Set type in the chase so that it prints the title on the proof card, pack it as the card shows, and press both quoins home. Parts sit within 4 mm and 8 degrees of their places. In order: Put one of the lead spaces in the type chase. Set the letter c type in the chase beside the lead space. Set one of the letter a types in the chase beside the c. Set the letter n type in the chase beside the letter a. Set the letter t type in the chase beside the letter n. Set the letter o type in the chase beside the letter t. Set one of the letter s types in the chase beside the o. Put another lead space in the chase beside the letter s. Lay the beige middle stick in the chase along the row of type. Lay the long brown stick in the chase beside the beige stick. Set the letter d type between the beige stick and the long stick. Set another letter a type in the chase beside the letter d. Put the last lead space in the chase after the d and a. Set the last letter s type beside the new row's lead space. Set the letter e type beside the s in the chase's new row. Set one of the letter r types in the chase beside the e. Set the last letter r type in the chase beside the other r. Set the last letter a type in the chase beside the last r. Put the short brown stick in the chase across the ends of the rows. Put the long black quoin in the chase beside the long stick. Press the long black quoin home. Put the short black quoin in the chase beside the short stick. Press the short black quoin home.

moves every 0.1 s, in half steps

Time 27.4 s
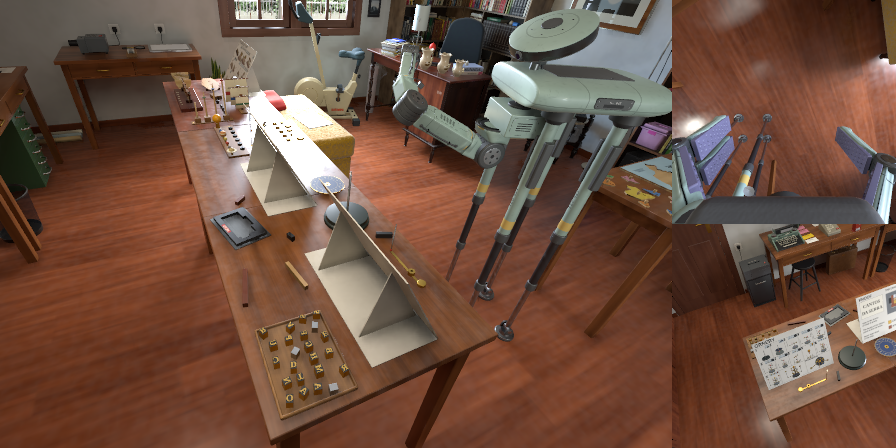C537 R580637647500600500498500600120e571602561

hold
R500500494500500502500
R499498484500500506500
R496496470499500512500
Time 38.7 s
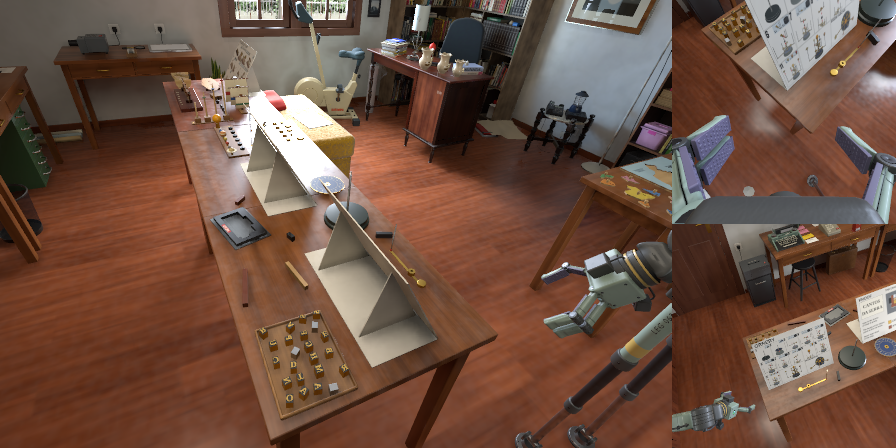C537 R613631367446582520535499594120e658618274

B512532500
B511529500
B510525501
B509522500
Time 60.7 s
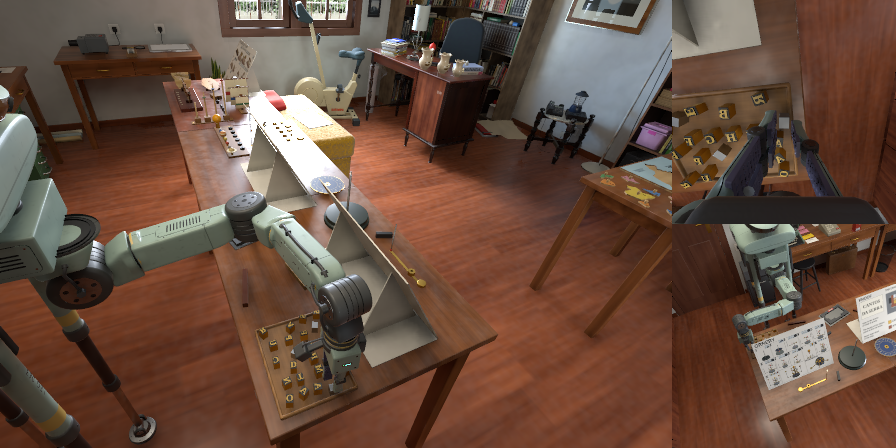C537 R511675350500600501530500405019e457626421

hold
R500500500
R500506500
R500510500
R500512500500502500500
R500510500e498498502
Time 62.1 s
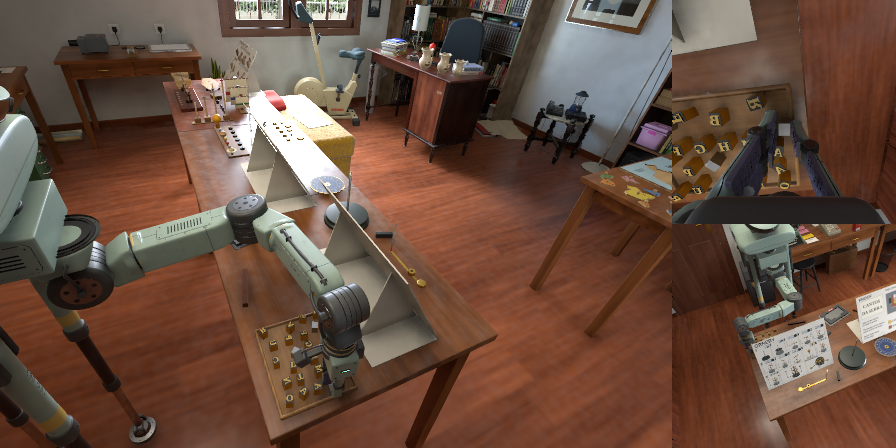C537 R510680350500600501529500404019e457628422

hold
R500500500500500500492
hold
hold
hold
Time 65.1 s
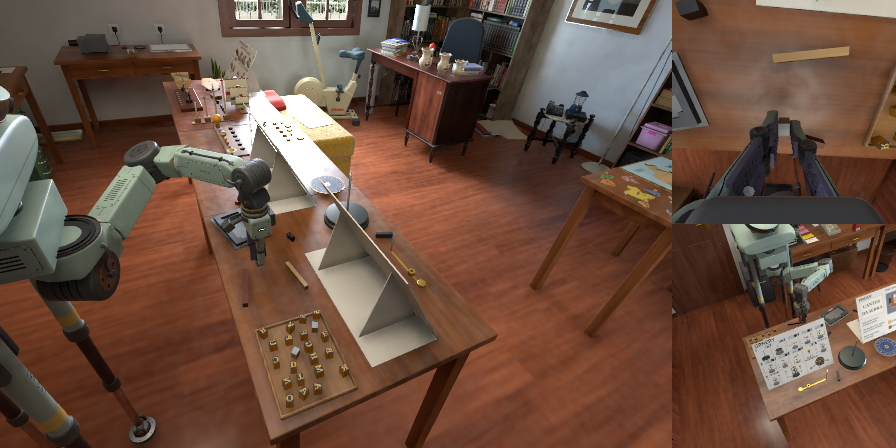C537 R456667434501600499550499413014e378622472

R443500588502494502500e403478490
R441498590500492502500
R442498592500492500500e415508489
R441498590500494500500
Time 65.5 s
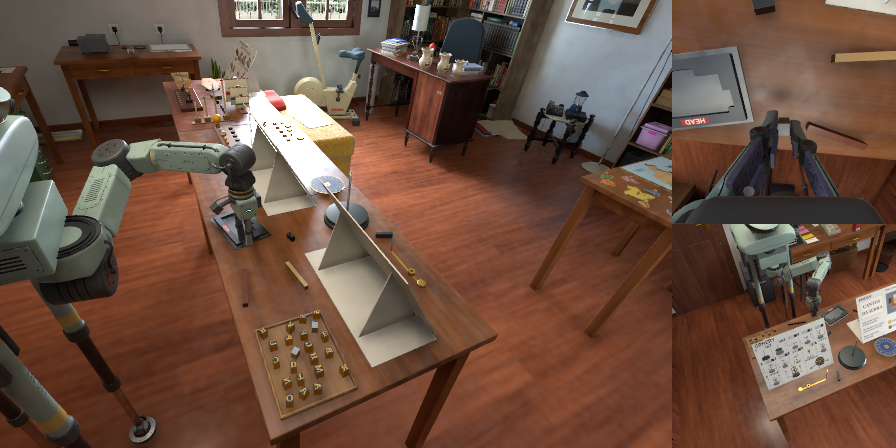C537 R444667453501600500554499416014e359621470

R441500588500494502500e429492480
R441500588502492502500e432476474
R443496590502492500500e440482476
R442496592502492500500
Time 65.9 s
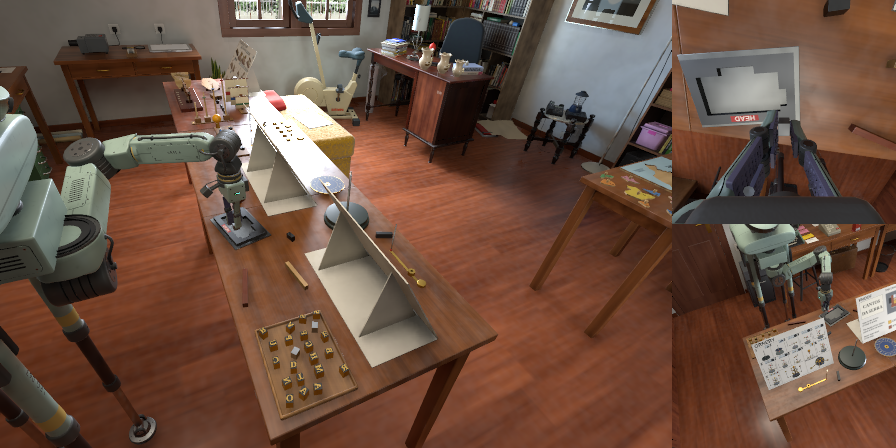C537 R432666472500600499558499419014e344619466

R443500590500494500500
R445500586500494502500e467510486
R451500577502494502500
R458504565502494500500
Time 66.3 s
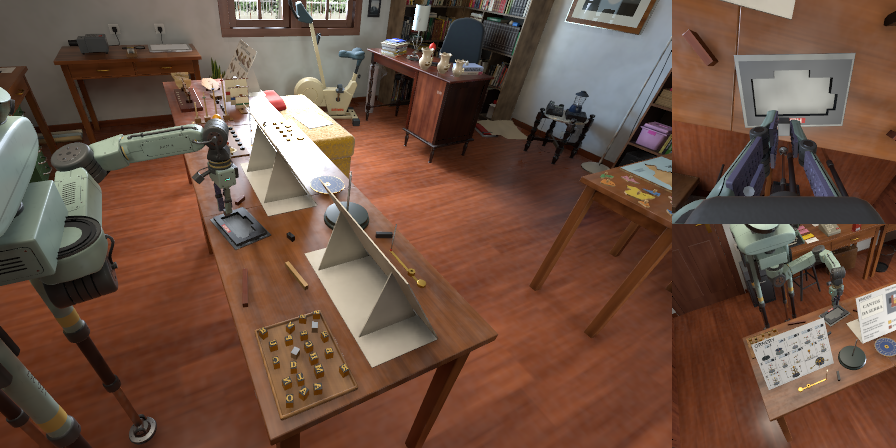C537 R421667489500600500562500422014e337622463

R467510550502496500500
R480522531e490508497
R493530512
R498528502
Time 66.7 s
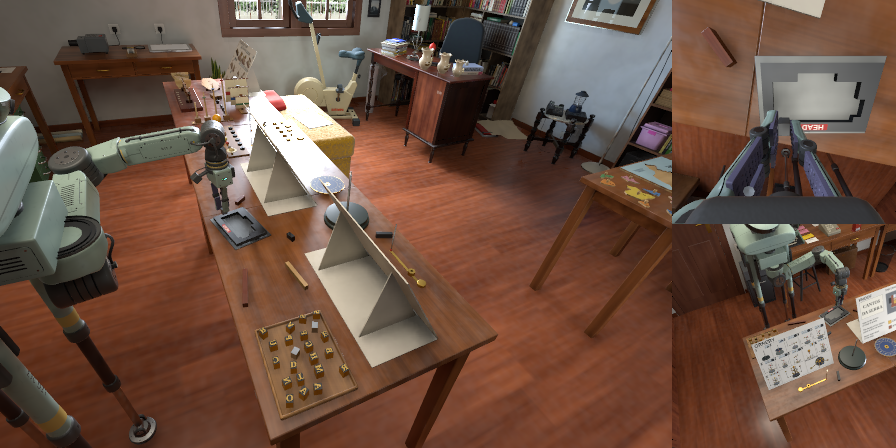C537 R417672495500600500563500422014e334625463

R500520498
R500510498
hold
R500500500
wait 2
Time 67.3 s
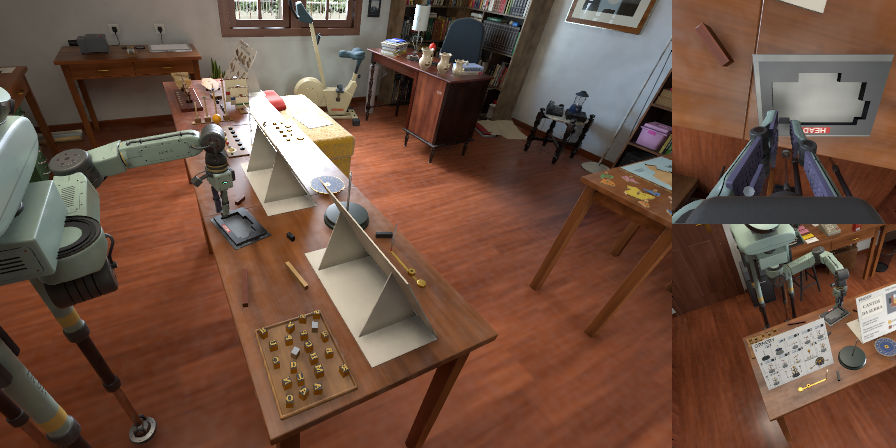C537 R417674495500600500563500422014e334626463

R498502504
R494502506498498500500
R495504508
R495504508
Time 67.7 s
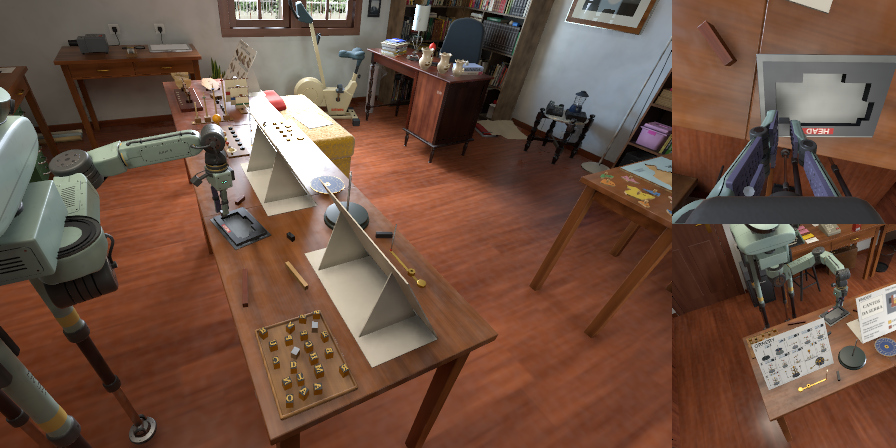C537 R416674496500600499564499423014e334627463

R498508504
R498510500
R500510500
R500510500
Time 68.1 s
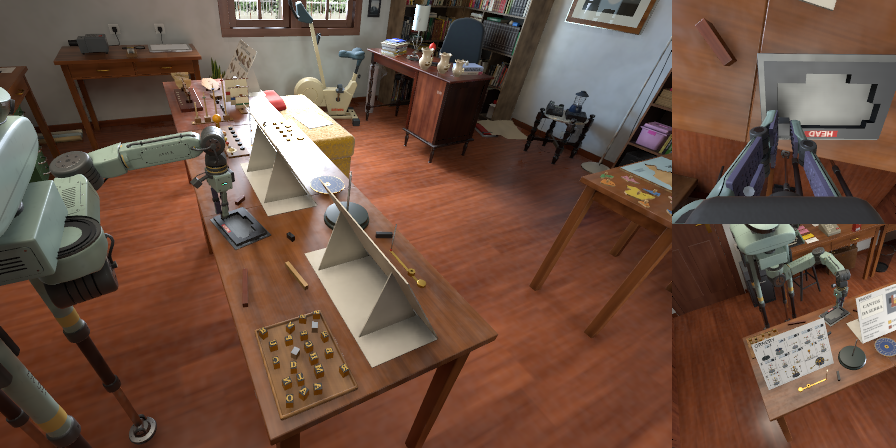C537 R416676497500600499564500423014e333628463

R500510500
R500512500
R500510500
R500510500
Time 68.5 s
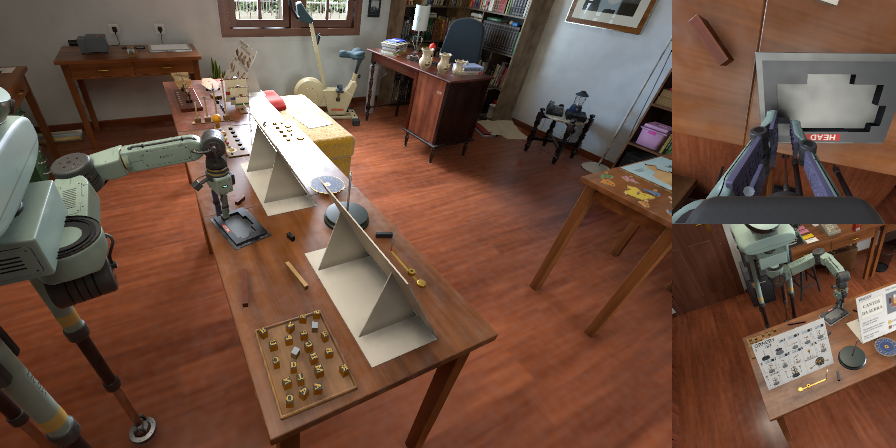C537 R416678497500600499564500423014e333629463

hold
hold
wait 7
R500502500
Re498494498
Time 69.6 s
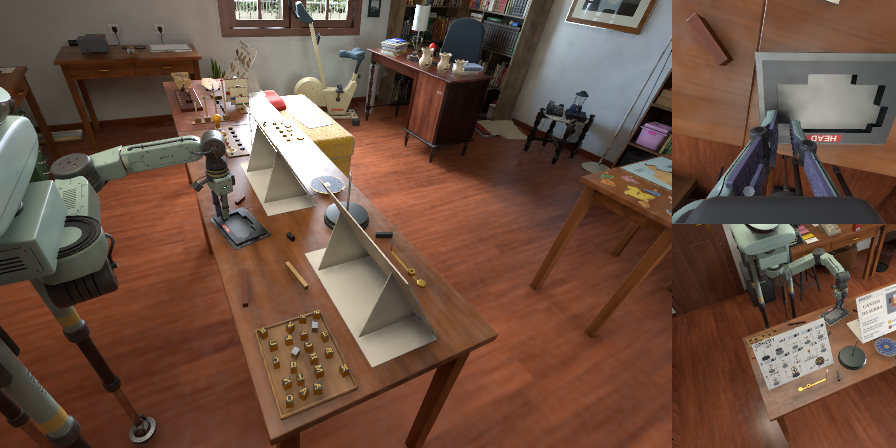C537 R416679497500600499564500423014e333630463

R498502500
R498502500
hold
R500502500
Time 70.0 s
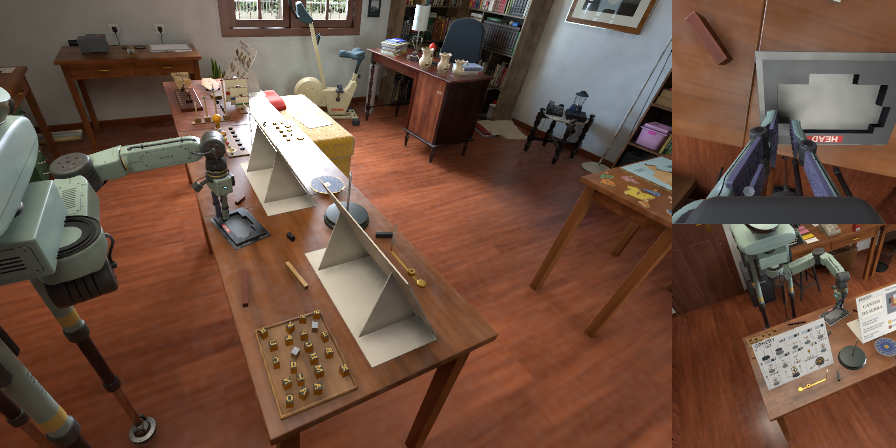C537 R416680497500600499564500423014e333629463

R500502500
hold
hold
R500500500
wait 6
R498500500500500500514
R498500500500500500506
hold
hold
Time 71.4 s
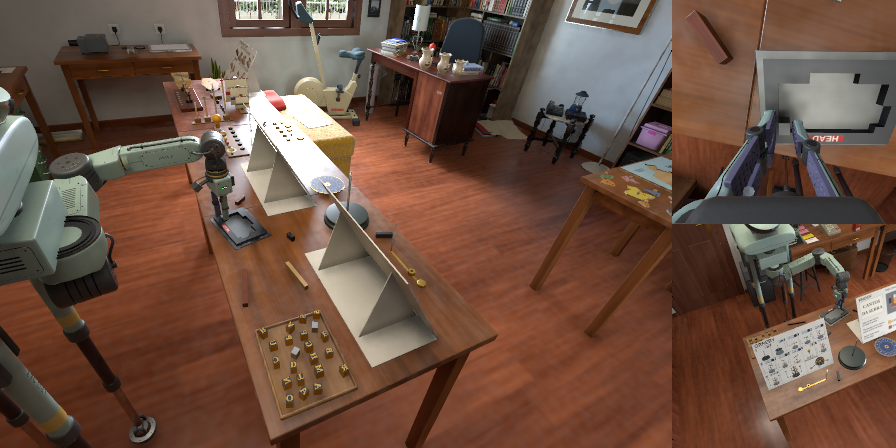C537 R415680497500600499564500423021e333629463

hold
hold
R500492500
R500482500
R500468500
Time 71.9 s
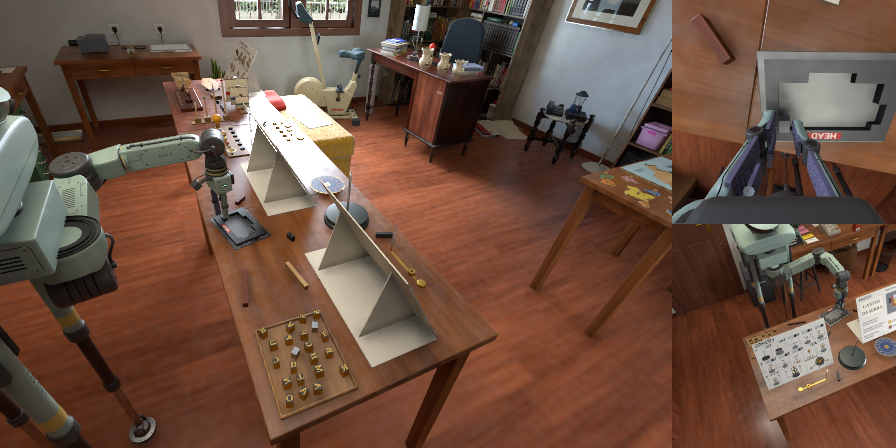C537 R415677497500600499564500423021e333629462

R502458498500502500497
R505456488500506500507
R512462473500512500515
R525476446500522500500e504484500
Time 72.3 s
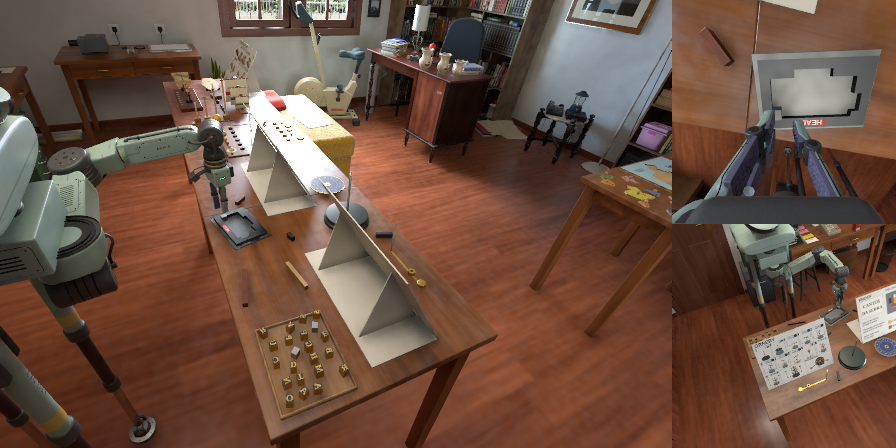C537 R417669493500600500559500419027e334625462

R535490424500530500495
R542500409500536500500
R544502407500538500500e521500509
R544502407500538500500
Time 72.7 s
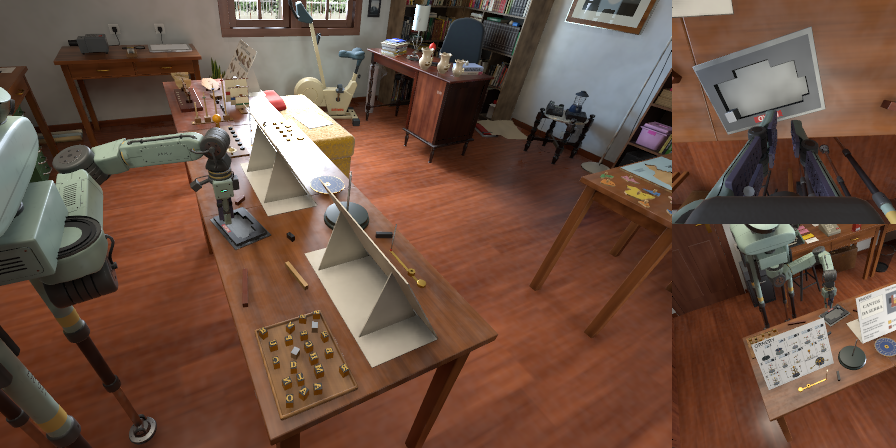C537 R426668474500600501536501407018e337624464

R544500407498538500500e533496514
R544500405498540498500
R544502405498538498500
R544500405498538500500e555492521
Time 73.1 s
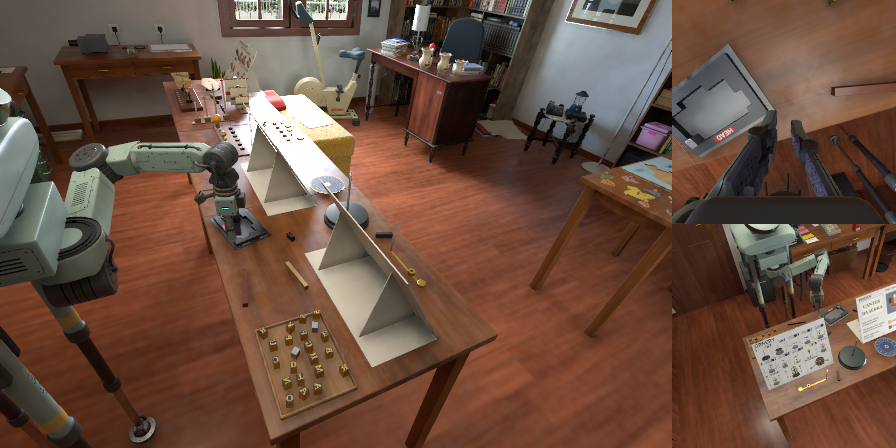C537 R435669454501600500508500400018e345624467

R544498405500538500500
R544498405500538500500
R544502409498538500500e577492515
R545500411498538500500
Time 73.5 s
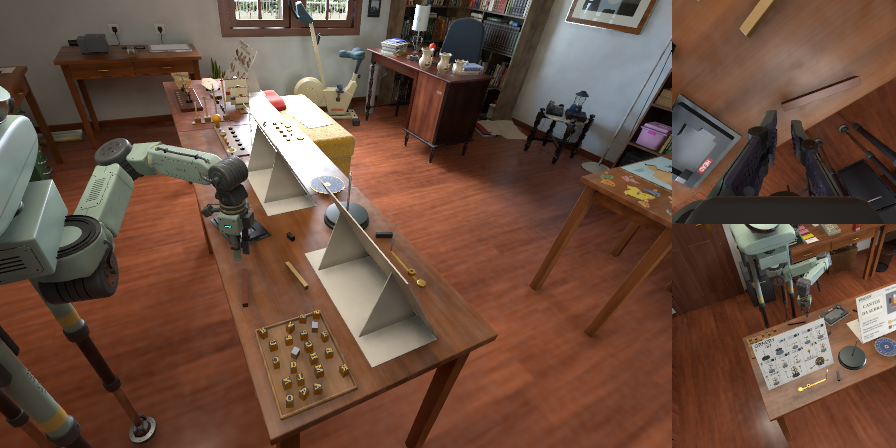C537 R444668434500600500480500402018e361621471

R544500407498538500500
R546498407500538498500e596486502
R544498409500538498500
R544500405498538500500
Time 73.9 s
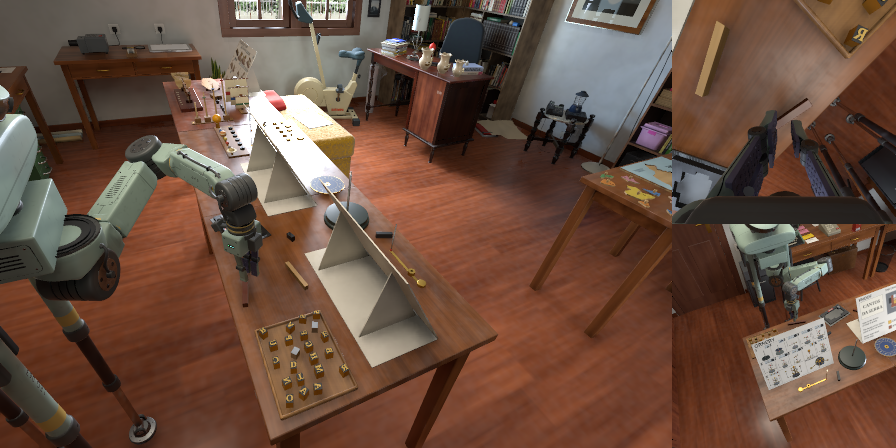C537 R454668415500600501454501411018e381618471

R544502405498538500500e607490481
R544500407500538500500
R544498407500538498500
R544500407498538498500e600492460
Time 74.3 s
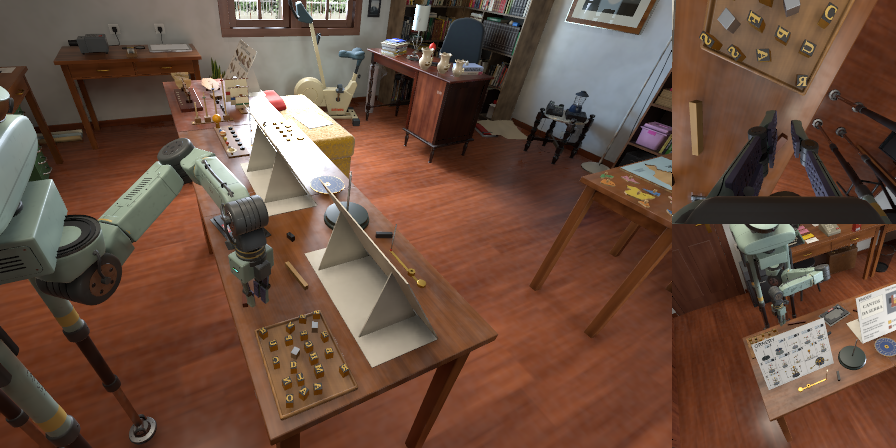C537 R463668395500600501431501428018e405616466

R544500409498538500500
R544498407500538500500
R541500411500536498500e589496444
R539500415498534498500
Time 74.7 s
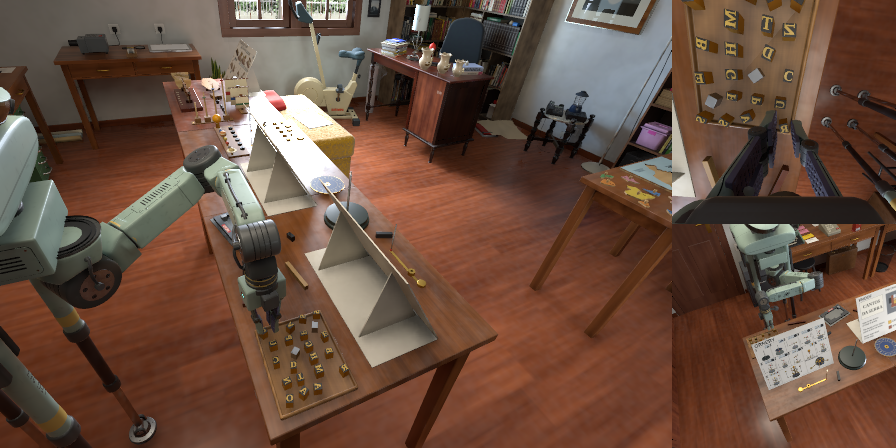C537 R472668375500600501414500449018e425614455

R535500424498530498500
R526508442500522500500
R519516459500516498500e534506470
R513526477498510498500
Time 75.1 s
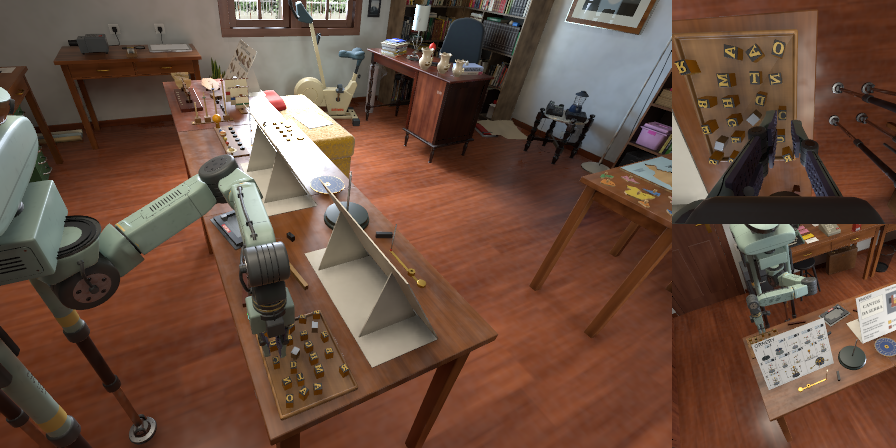C537 R477670364500600501407501463018e437615445

R506530494
R502528500
R500518500
R498510500500500500500
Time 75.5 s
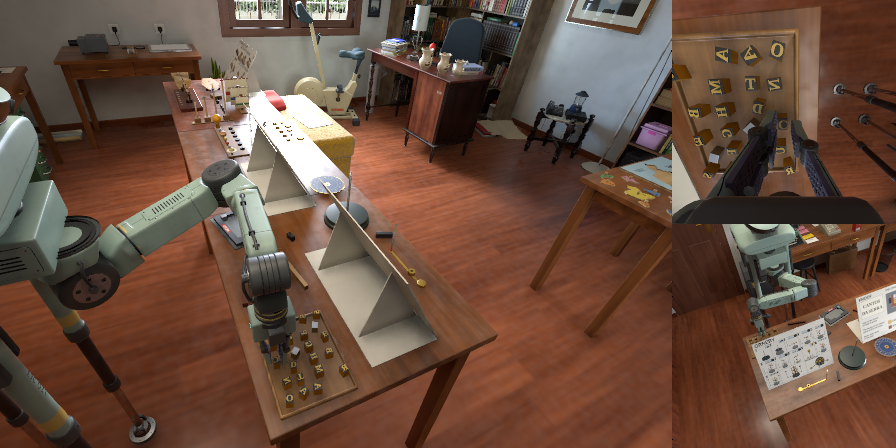C537 R477675363500600500407500464018e438618445

hold
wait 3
R502502502
R502506504
R502510506
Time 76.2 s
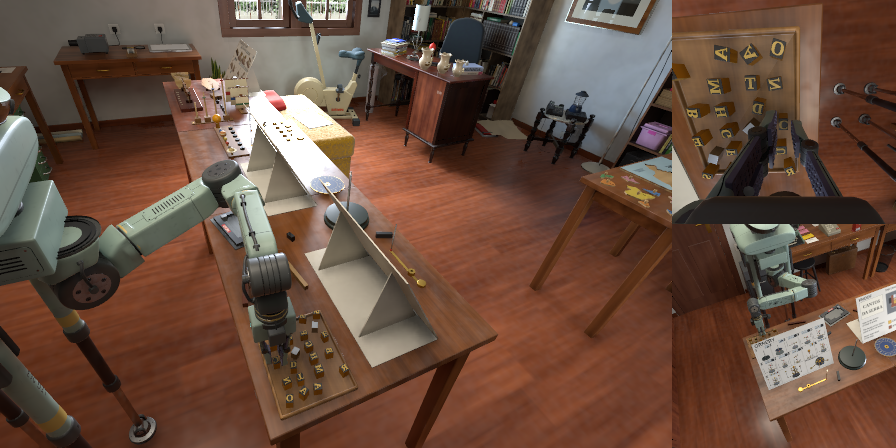C537 R478676364500600500407500464018e438619445

R500510504
R500510502
R500508500e500496500
R500508500
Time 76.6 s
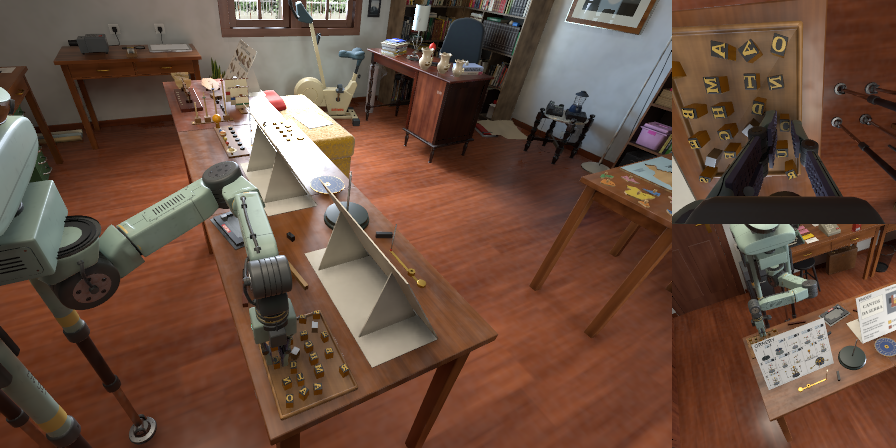C537 R478678364500600500407500464018e438620446

R498508500
R498508500
R500506500
hold
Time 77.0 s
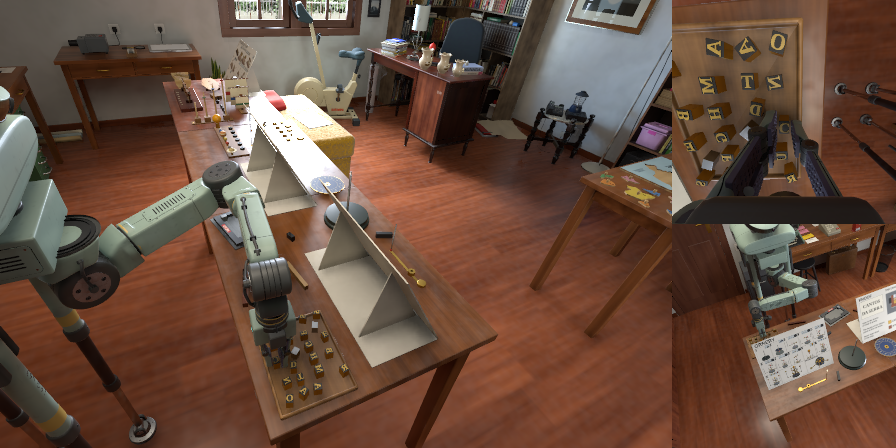C537 R478680365500600500407500464018e438620446

R500502498
hold
R500502500
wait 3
R500500500500500500492
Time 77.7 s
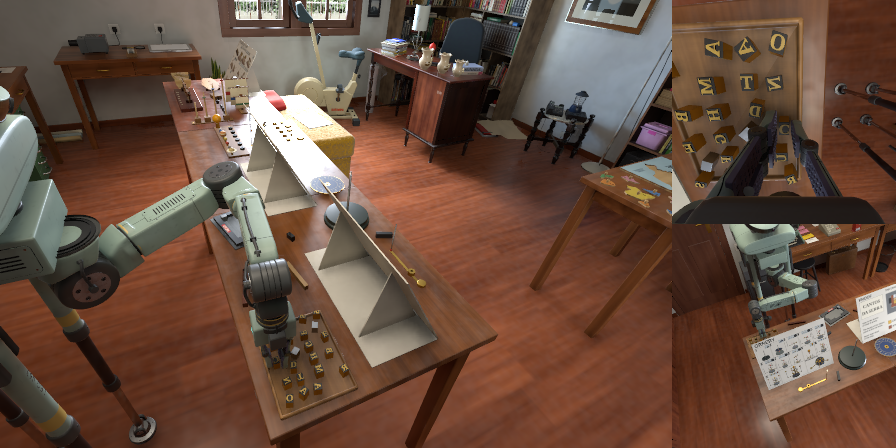C537 R478680364500600500407500464018e438620446

hold
hold
hold
hold
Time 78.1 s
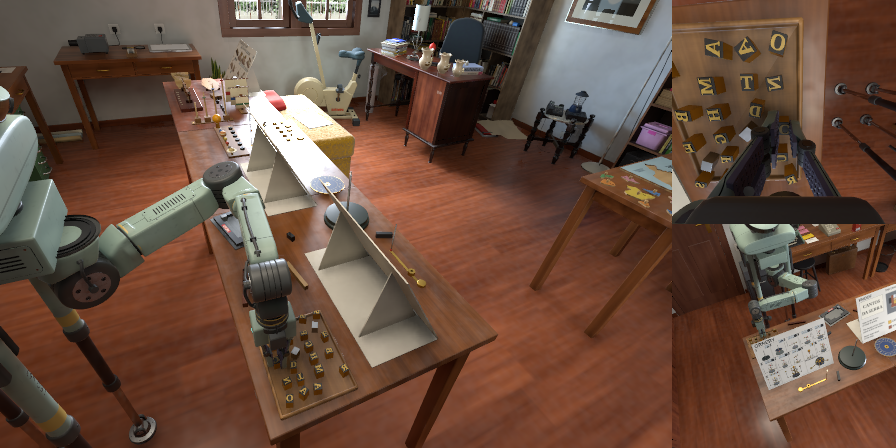C537 R478680364500600500407500464012e438620446

R500500500500500500496
hold
hold
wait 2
R500490500
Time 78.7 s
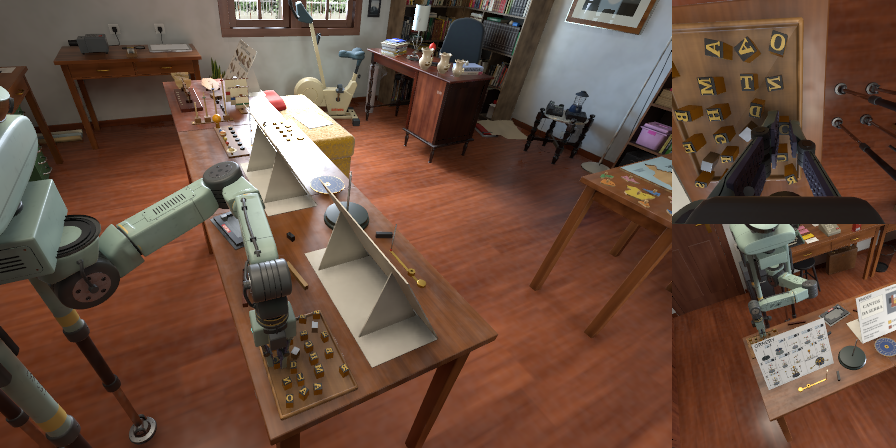C537 R478680364500600500407500464012e438620446

R500480500
R500468500
R500460502
R495454510500496502500
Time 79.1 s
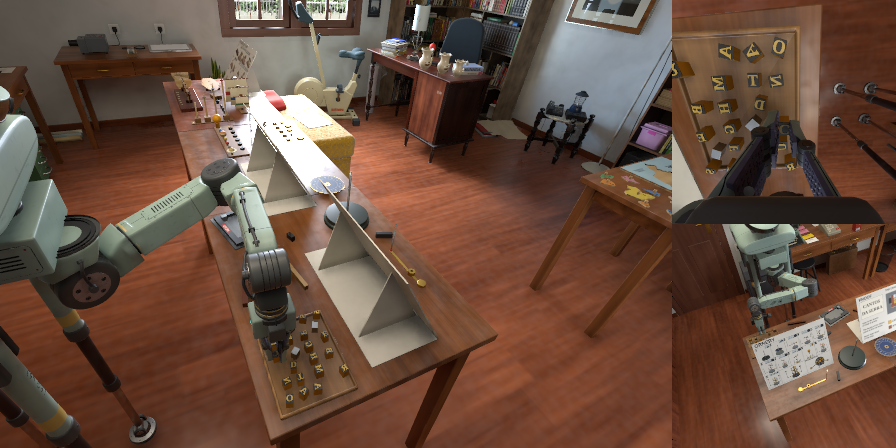C537 R478673365500600500407500464012e438618446

R489456521500490502500e475474512
R479472545500480500500
R468488568500470500500
R461496585500464500500e421496559
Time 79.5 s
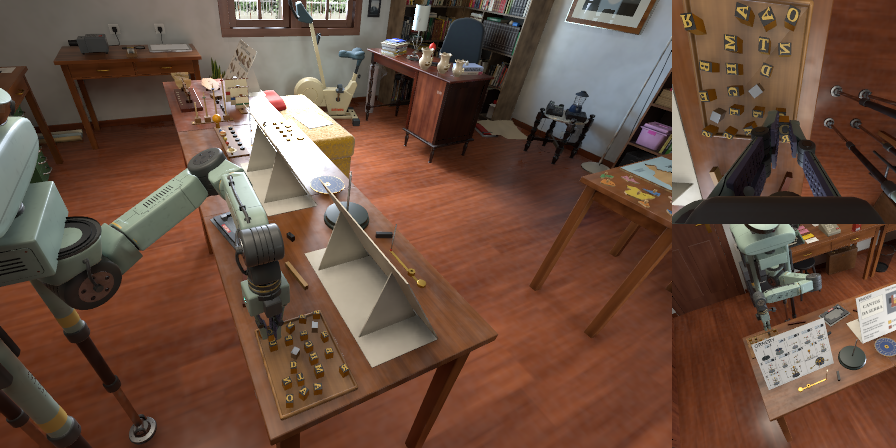C537 R472668376501600500414500448012e429615452

R457500587500464502500
R457500589500462502500
R458500593500460502500e403502548
R458500595502462502500
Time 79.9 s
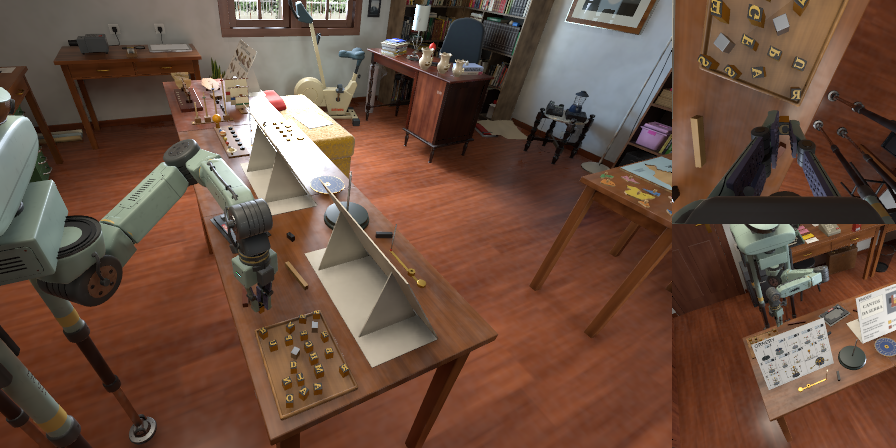C537 R464667395500600499432500427012e409615464

R458500591502462502500
R458500591500462500500e398506528
R458500593500462500500
R458500593502462502500
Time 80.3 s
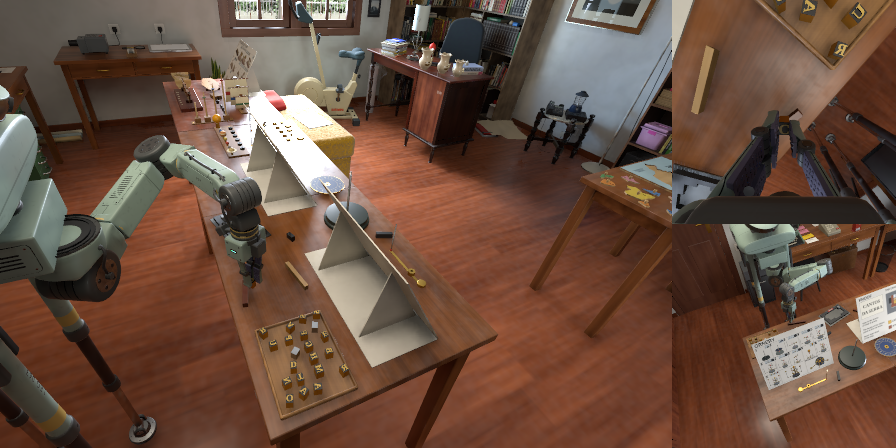C537 R454668414500600499455500411012e387617470

R460502591502462502500e402508506
R459500589500462500500
R458498591500462500500
R458498591500462502500e415504493
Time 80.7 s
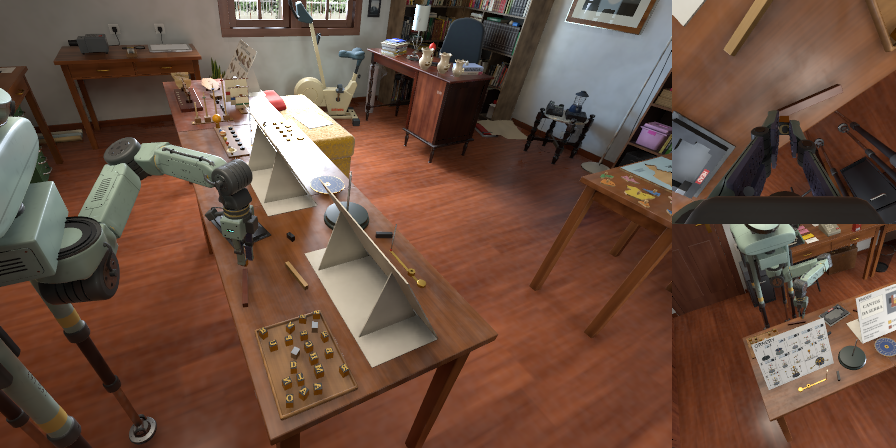C537 R446668433500600499481499402012e367620471

R458502591502462502500
R458500591502462502500
R456500591502462500500e431506484
R456500591502462500500
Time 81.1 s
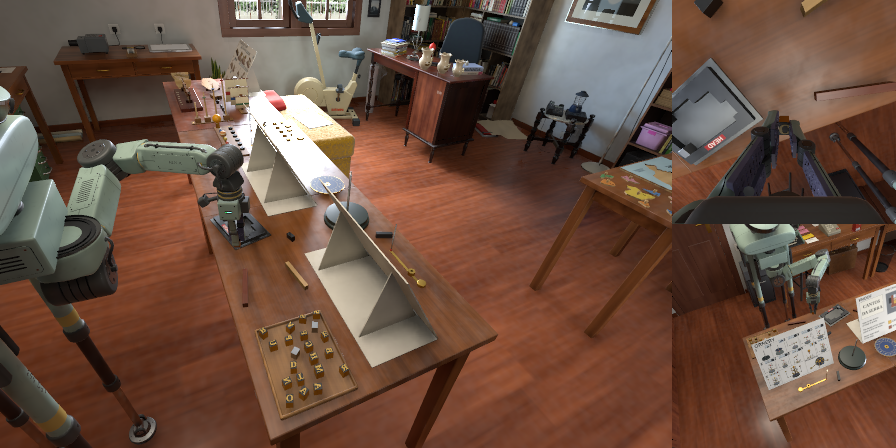C537 R436668453500600500509500400012e351621468

R457500589502462500500
R459500589500462502500e455502481
R460498591500462502500
R459498589502462500500
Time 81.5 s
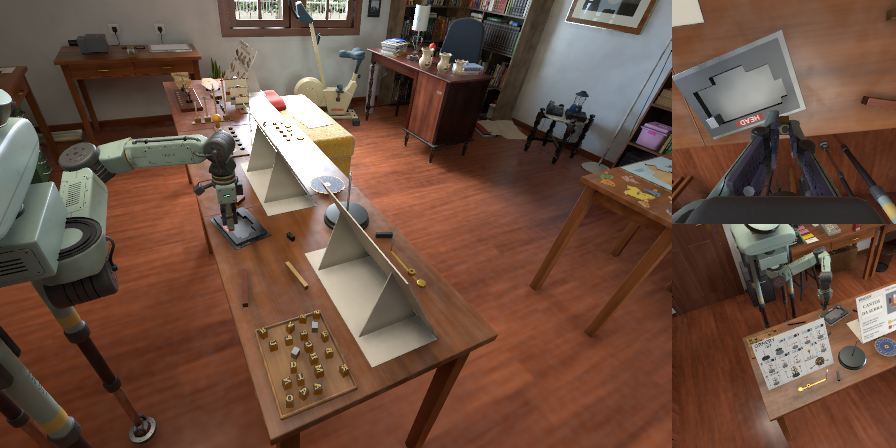C537 R428668472500600499537499407012e341623465

R459498587502464500500e469496488
R463500578502468500500
R466498570502472500500
R470502560502474500500
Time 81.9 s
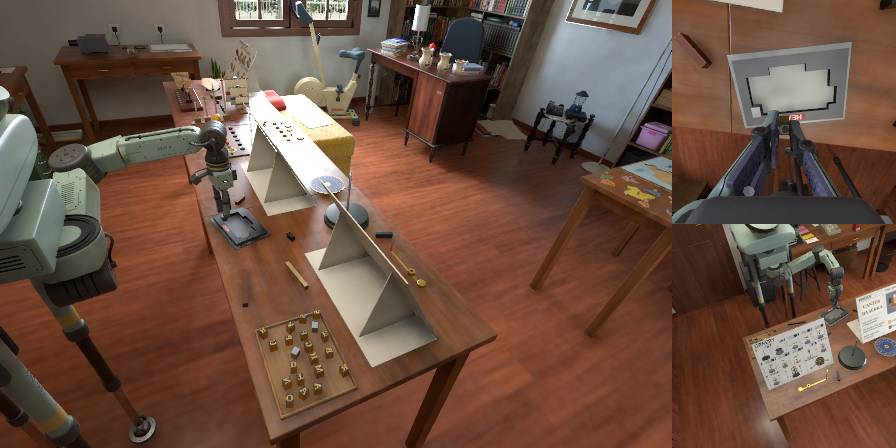C537 R421667486500600500555500417012e335623463

R479506545502480502500e494498494
R488516529502488502500
R495524512500494500500
R498524504
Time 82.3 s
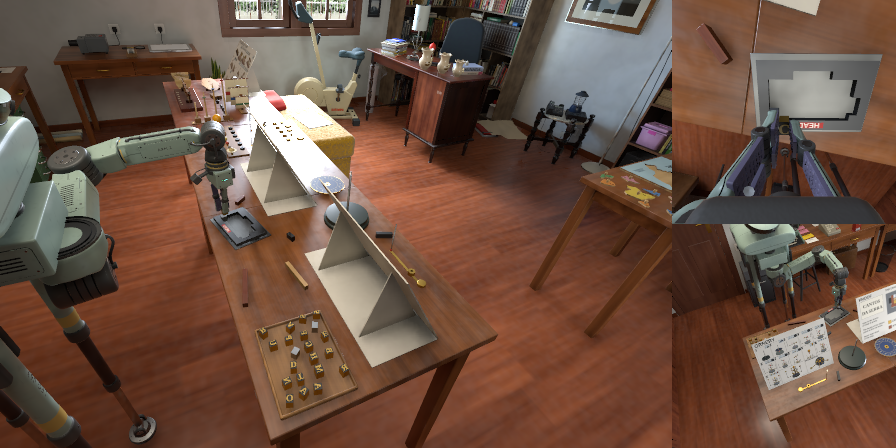C537 R417671493500600500564500423012e334624462

R500518500
hold
hold
R500500500
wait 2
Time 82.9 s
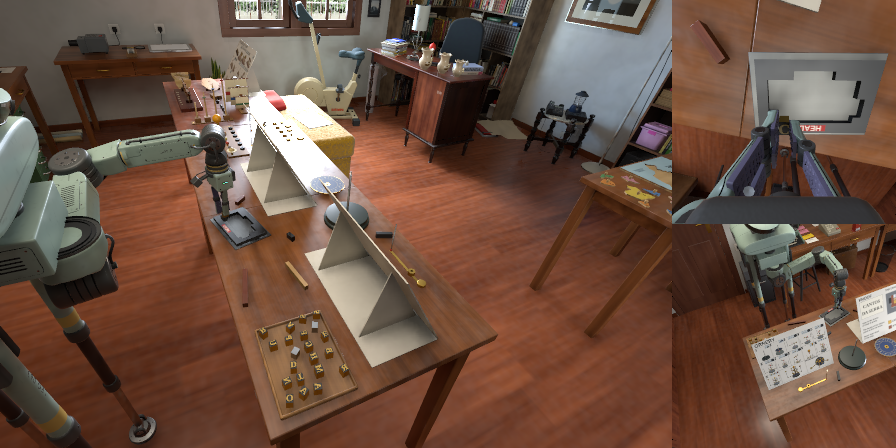C537 R418673493500600500564500423012e334626462

R500502500
R500504500
R500506500500502498500
R500508500
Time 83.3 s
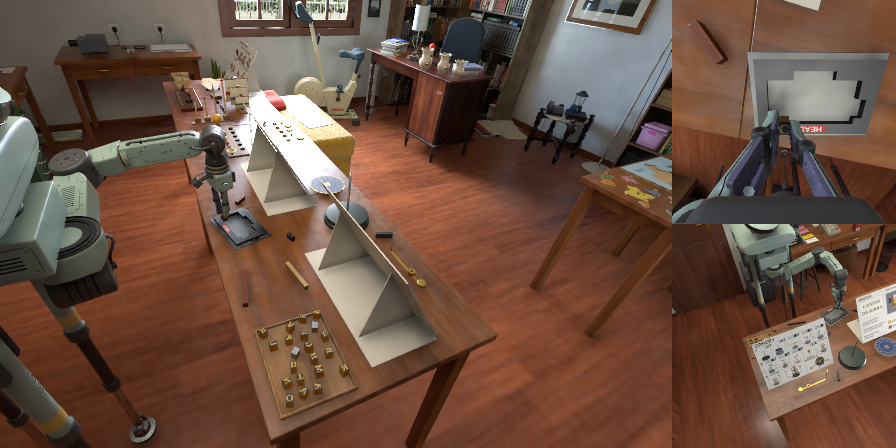C537 R417674493500600500563500422012e334626462

R500508500
R500508500
R500508500
R500508500
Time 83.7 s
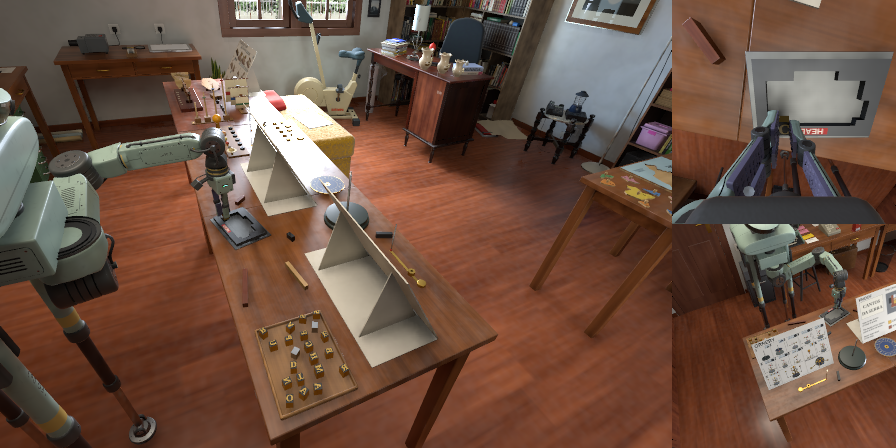C537 R418676493501600500563499422012e333627462

R500508500
R500510500
R500510500
Re498494498
